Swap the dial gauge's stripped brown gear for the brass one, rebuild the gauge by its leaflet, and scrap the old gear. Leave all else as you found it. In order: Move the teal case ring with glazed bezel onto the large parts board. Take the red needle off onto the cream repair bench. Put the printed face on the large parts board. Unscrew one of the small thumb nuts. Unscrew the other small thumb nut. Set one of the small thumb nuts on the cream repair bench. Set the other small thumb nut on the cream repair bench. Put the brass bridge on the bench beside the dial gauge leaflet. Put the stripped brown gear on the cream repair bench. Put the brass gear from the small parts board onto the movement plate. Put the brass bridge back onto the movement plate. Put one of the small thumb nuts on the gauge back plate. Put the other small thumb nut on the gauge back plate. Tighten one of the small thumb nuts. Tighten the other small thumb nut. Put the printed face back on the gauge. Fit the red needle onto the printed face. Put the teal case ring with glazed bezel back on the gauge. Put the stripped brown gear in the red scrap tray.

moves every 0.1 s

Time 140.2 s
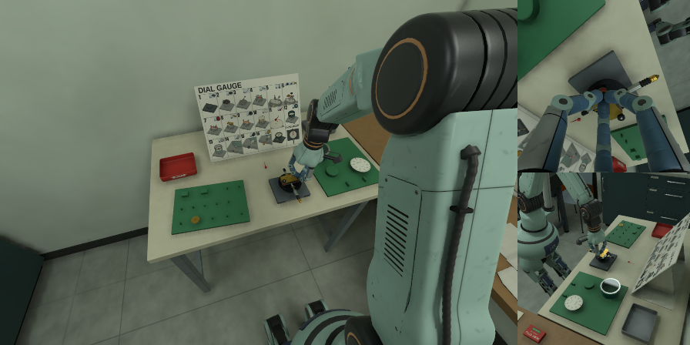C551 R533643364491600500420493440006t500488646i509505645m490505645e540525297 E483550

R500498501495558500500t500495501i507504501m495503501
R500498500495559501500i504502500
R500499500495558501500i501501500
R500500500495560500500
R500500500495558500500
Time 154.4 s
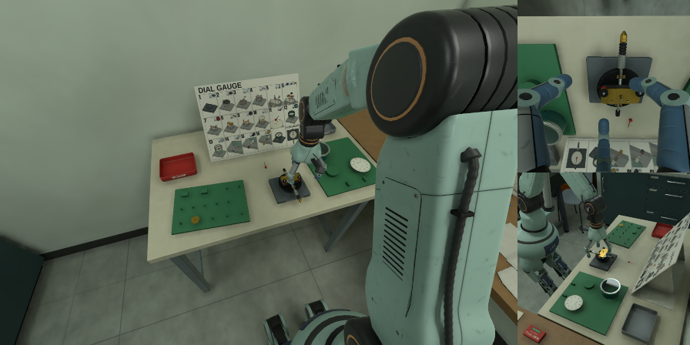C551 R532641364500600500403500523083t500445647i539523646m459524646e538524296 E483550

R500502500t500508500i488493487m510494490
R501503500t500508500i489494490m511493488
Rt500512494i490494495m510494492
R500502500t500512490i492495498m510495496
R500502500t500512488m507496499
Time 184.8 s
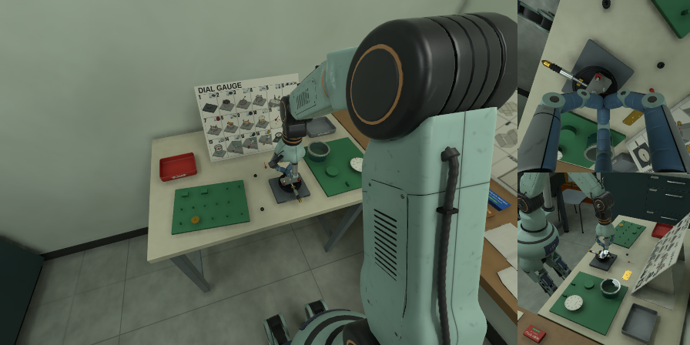C551 R520640366500600500466500594003t500491633i508505633m492504634e534526298 E483550

hold
hold
R498498501
R494496504
R485497510
R474498518
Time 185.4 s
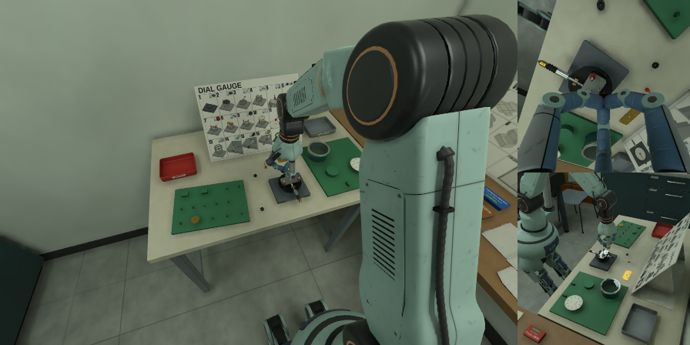C551 R517639368500600500466500594003t500491633i508505633m492504634e533527299 E483550

R462499526
R454500531
R451501532
R452503531t500504497i495497496
R455511529
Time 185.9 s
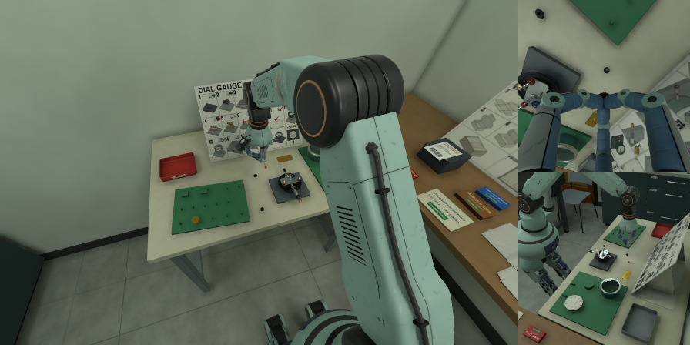C551 R493639384501600500466501594003t500491633i508505633m492504634e522541311 E483550

R462521524
R476531516
R489539508
R497538503
R499532500
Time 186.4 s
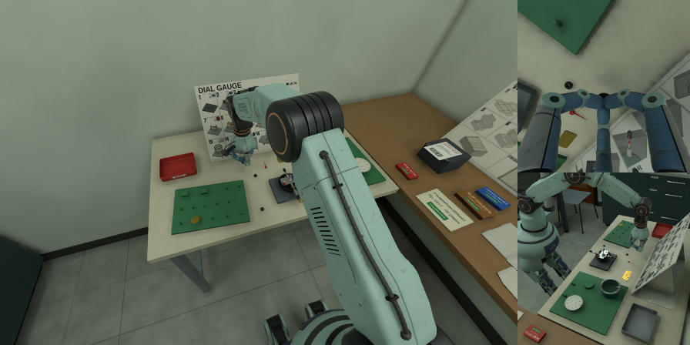C551 R482656392500600500466500594003t500491633i508505633m492505634e514557320 E483550

R500523500t500503498i495498497m506498497
R501513500i496498497m505498497
Rt500502498
R500501500t500502499i497498498m504499498
Rt500501499i499499499m501499499
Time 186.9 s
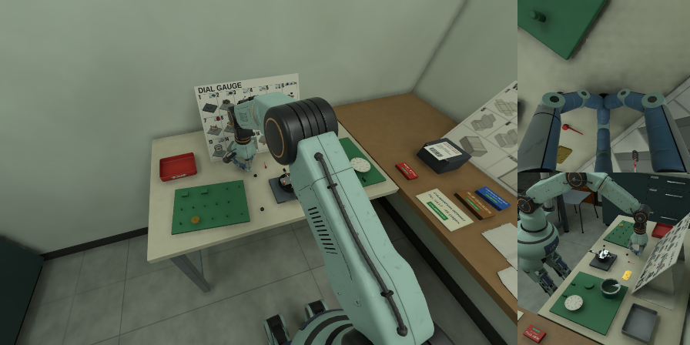C551 R482663392500600500466500594003t500491633i508505633m492505634e513560321 E483550

Rt500499500i501501500m499501500
Rt500497500i503502500m497502500
Rt500494500i505503500m495503500
Rt500493500i507504500m493504499
Ri505503500
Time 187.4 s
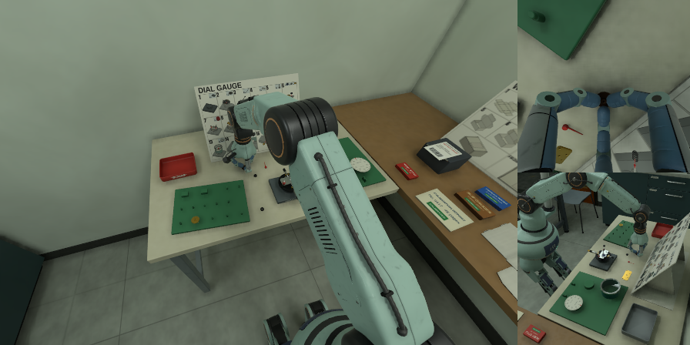C551 R482663392500600500466500594014t500485633i513507633m487507633e513560321 E483550

Rt500497500
Rm499501500
hold
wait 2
R500493500
R500484500
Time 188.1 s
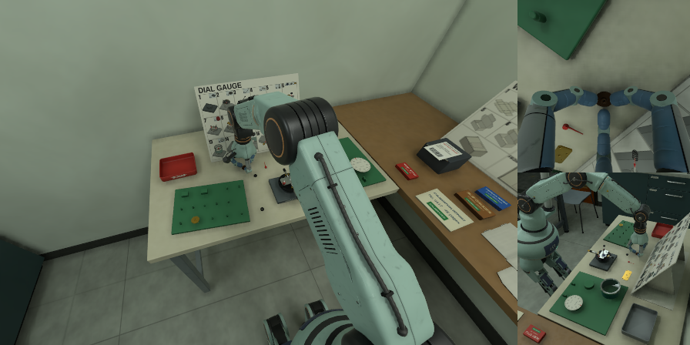C551 R482662392500600500466500594020t500482633i516509633m484509633e514559321 E483550

R500470499
R500459497
R494457490
R487464480
R479476467
